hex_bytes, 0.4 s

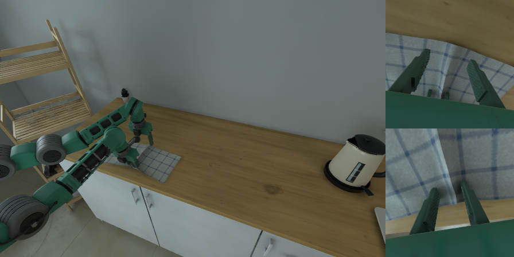R -327 785 673, 8 98 21, 94 0 -34, 41. L -281 742 795, 3 100 8, 94 0 -35, 71. Base. Camera 1655, -2 63 77, 100 3 0

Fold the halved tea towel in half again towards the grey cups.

8067FC81E7F28097FDBF57FE800806800800800504800800800
